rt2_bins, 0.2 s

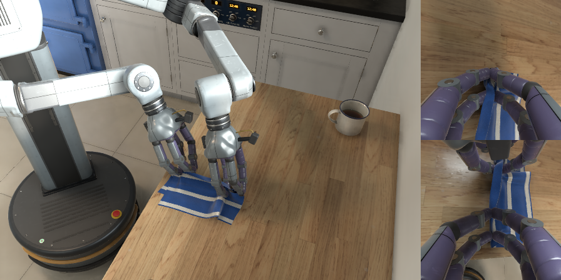R 593 382 953, 48 22 -85, 70 -68 21, 0, tips 22 -5 177, 22 8 178, -22 11 177, -22 -7 176. L 712 469 948, 47 2 -88, 67 -66 34, 0, tips 22 4 177, 22 -8 178, -22 -8 177, -22 10 178. Camera 1226 173 1757, -63 28 -73, 41 91 0

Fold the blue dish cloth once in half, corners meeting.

0 126 130 128 130 131 128 255 128 101 138 128 158 142 128 155 140 128 101 141 127 130 128 129 134 127 254 128 152 137 128 99 141 128 99 141 128 156 141
